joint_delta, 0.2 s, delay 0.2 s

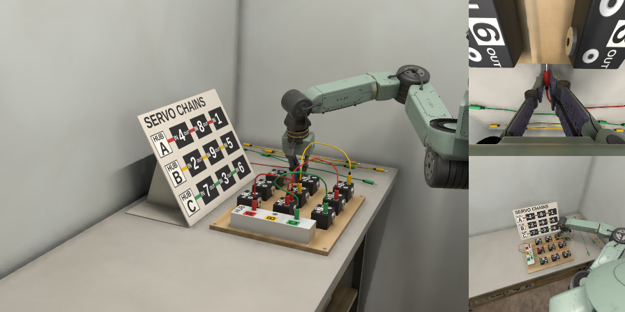R joints 68 113 -90 116 -81 94 -43, 652 -134 28, 0 -31 -95, 100 0 0, 10. Torso joints 601. Base. Camera 175 1448 604, 38 -87 -30, -91 -41 3

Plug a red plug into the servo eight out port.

R501498504505502495507498 B500500500
